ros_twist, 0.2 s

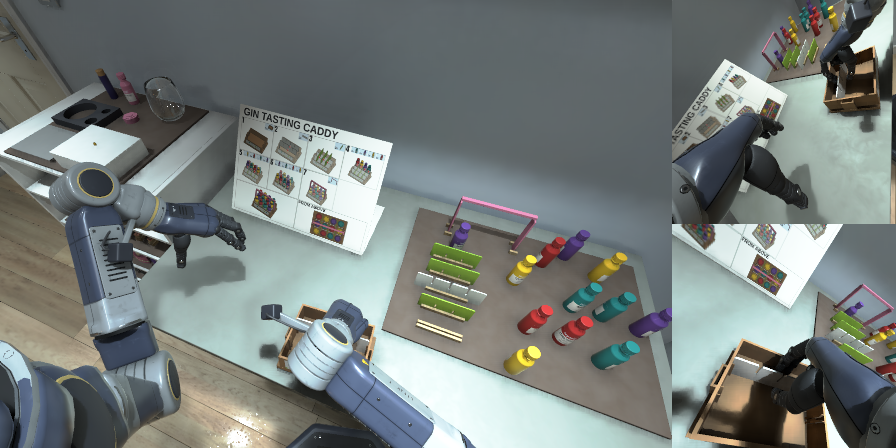R 340 46 61, -3 12 -99, 93 -36 -8, 26, tips 15 27 124, 24 66 126, 7 71 126, -10 40 66, -22 39 59. L 427 300 183, 0 0 -100, -50 87 0, 96, tips 15 12 123, 21 -106 124, 4 -106 125, -13 -107 122, -28 -104 102. Base. Camera 107 11 710, 63 8 -78, 12 -99 0

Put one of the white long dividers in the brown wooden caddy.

right_twist: {linear: {x: -0.001, y: -0.001, z: 0.062}, angular: {x: 0.00, y: 0.00, z: 0.00}}
right_gripper: {position: 0.026}
right_thumb: {thumb_x: 0.000, thumb_y: 0.000, thumb_z: 0.000}
right_index: {index_x: 0.000, index_y: 0.000, index_z: 0.000}
right_middle: {middle_x: -0.001, middle_y: -0.010, middle_z: -0.002}
right_ring: {ring_x: 0.000, ring_y: 0.000, ring_z: 0.000}
right_little: {little_x: 0.000, little_y: 0.000, little_z: 0.000}
left_twist: {linear: {x: 0.000, y: 0.000, z: 0.000}, angular: {x: 0.00, y: 0.00, z: 0.00}}
left_gripper: {position: 0.096}
left_thumb: {thumb_x: 0.000, thumb_y: 0.000, thumb_z: 0.000}
left_index: {index_x: 0.000, index_y: 0.000, index_z: 0.000}
left_middle: {middle_x: 0.000, middle_y: 0.000, middle_z: 0.000}
left_ring: {ring_x: 0.000, ring_y: 0.000, ring_z: 0.000}
left_little: {little_x: 0.000, little_y: 0.000, little_z: 0.000}
cmd_vel: {linear: {x: 0.000, y: 0.000}, angular: {z: 0.00}}
